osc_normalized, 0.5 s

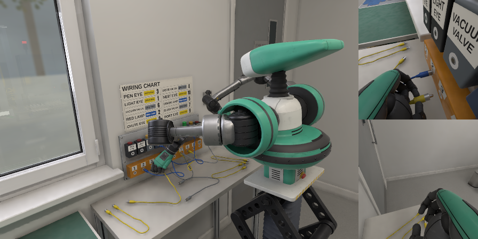R 448 -197 282, 44 -30 -85, -57 -82 0, 10, tips 17 29 106, 17 65 108, 6 43 74, -10 40 66, -21 39 59. L 557 214 85, 48 -9 -88, 15 -97 18, 2, tips 17 -34 106, 18 -57 108, 6 -45 63, -10 -43 56, -22 -42 51. Base. Camera -371 810 666, 74 -61 -27, -65 -76 -5

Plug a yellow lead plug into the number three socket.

[0.000, 0.000, 0.000, 0.000, 0.000, 0.000, 0.78, 0.000, 0.000, 0.000, 0.000, 0.000, 0.000, 0.000, 0.000, 0.000, 0.000, 0.000, 0.000, 0.000, 0.000, 0.000, 0.024, 0.003, -0.006, 0.000, 0.001, -0.033, 1.00, -0.007, 0.000, -0.003, 0.000, 0.000, 0.000, 0.000, 0.000, 0.000, 0.000, 0.000, 0.000, 0.000, 0.000, 0.000, 0.000, 0.000, 0.000]
